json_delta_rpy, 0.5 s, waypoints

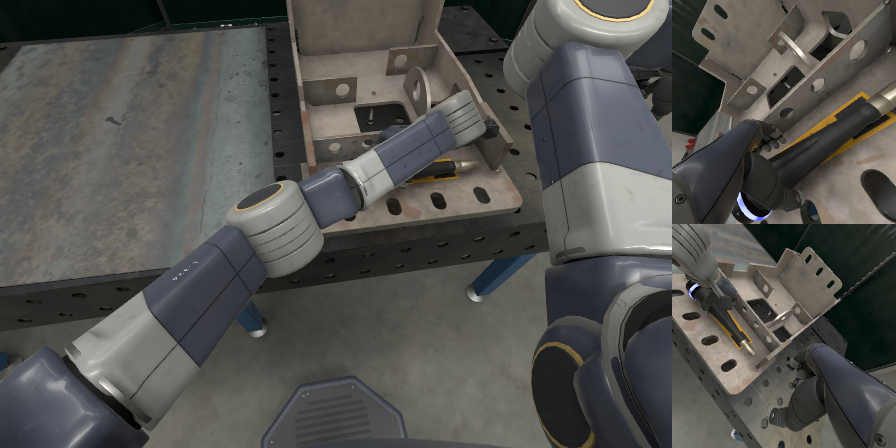R 447 -521 322, 0 0 -100, 94 34 0, 34, tips 15 13 124, 15 81 125, 7 43 74, -10 40 66, -22 39 59. L 556 -221 147, -1 14 -99, -100 -6 0, 75, tips 15 -2 124, 22 -92 125, 4 -92 126, -12 -93 122, -27 -92 108. Head -9 56. Camera 104 -14 642, 55 -8 -83, -15 -99 0

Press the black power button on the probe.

{"right": {"position": {"x": 0.1, "y": 0.0, "z": 0.0}, "thumb": {"thumb_x": 0.4, "thumb_y": 0.7, "thumb_z": -0.2}, "index": {"index_x": 0.0, "index_y": -0.2, "index_z": 0.0}, "middle": {"middle_x": 0.0, "middle_y": 0.0, "middle_z": 0.1}, "ring": {"ring_x": 0.0, "ring_y": -0.1, "ring_z": 0.0}, "little": {"little_x": 0.2, "little_y": 0.0, "little_z": -0.3}}, "left": {"position": {"x": -8.8, "y": 38.3, "z": 82.9}, "rotation": {"roll": -6.6, "pitch": -7.7, "yaw": -31.6}, "thumb": {"thumb_x": 0.1, "thumb_y": -0.1, "thumb_z": 0.0}, "index": {"index_x": 0.0, "index_y": -1.0, "index_z": -0.2}, "middle": {"middle_x": 0.0, "middle_y": 0.1, "middle_z": 0.0}, "ring": {"ring_x": 0.0, "ring_y": 0.0, "ring_z": 0.1}, "little": {"little_x": -0.1, "little_y": -1.4, "little_z": -0.8}}}
